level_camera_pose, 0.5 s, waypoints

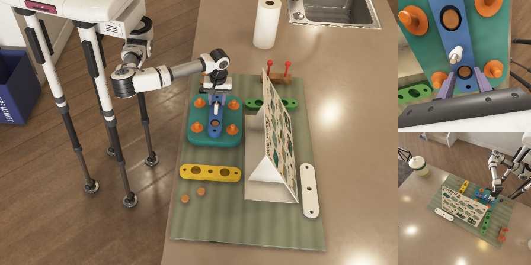R 84 1149 1161, 0 100 0, -100 0 8, 44. Base. Camera 1226, 1 76 65, 100 -1 0
R521787540500600500400500508044 B500500500

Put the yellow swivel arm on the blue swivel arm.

R521769538500600500406500535051
